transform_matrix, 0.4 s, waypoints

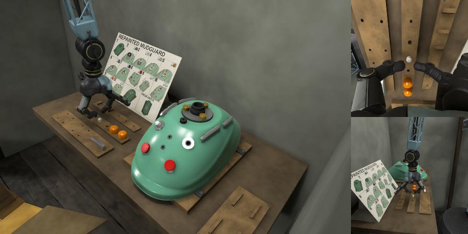R 584 264 47, 0 0 -100, 100 0 0, 19, tips 0 -22 158, 30 124 157, 0 20 160, -30 125 157. Base. Camera 148 -490 626, 64 52 -57, 66 -74 7
matrix: -0.002 1.000 0.003 0.584 1.000 0.002 0.000 0.264 0.000 0.003 -1.000 0.047; gripper: 0.019; thumb: 0.000 -0.022 0.158; index: 0.030 0.124 0.157; middle: 0.000 0.020 0.160; ring: -0.030 0.125 0.157
base: 0.000 0.000 0.000

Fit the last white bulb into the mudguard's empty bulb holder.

matrix: 0.007 1.000 0.002 0.582 1.000 -0.007 -0.001 0.263 -0.001 0.002 -1.000 0.023; index: 0.030 0.125 0.157; ring: -0.030 0.124 0.158
base: 0.000 0.000 0.001
